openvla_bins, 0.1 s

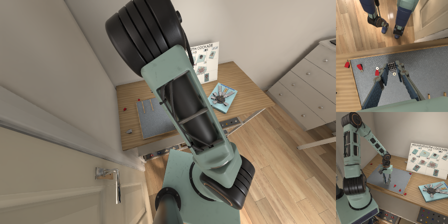R 61 55 741, 4 59 81, -91 35 -21, 25. Base. Camera 731, 0 -52 -86

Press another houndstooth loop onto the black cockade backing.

142 119 126 128 123 121 0 128 128 128
